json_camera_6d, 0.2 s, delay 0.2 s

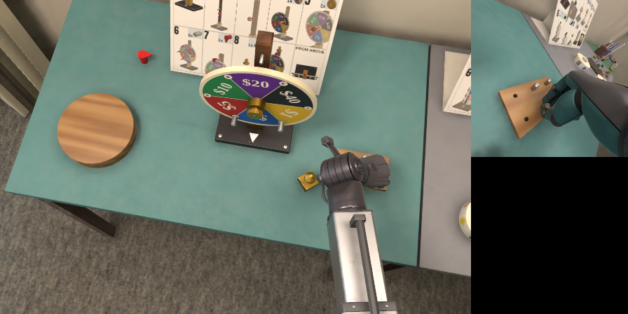R 320 45 1137, 0 32 95, 94 -32 10, 8, tips 15 35 122, 24 56 121, 7 59 123, -8 32 78, -18 32 70. Base. Camera 1131, 0 -32 -95
{"arm": {"position": [0.320, 0.045, 1.137], "rotation": [-0.334, -0.893, 0.302, 0.943, -0.318, 0.104], "gripper": 0.008, "thumb": [0.015, 0.035, 0.122], "index": [0.024, 0.056, 0.121], "middle": [0.007, 0.059, 0.123], "ring": [-0.008, 0.032, 0.078], "little": [-0.018, 0.032, 0.070]}, "base": [0.000, 0.000, 0.000]}

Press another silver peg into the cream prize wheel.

{"arm": {"position": [0.320, 0.045, 1.137], "rotation": [-0.334, -0.893, 0.301, 0.943, -0.317, 0.105], "gripper": 0.000, "thumb": [0.015, 0.042, 0.120], "index": [0.023, 0.055, 0.122], "middle": [0.007, 0.056, 0.122], "ring": [-0.009, 0.031, 0.074], "little": [-0.017, 0.032, 0.068]}, "base": [0.000, 0.000, 0.000]}
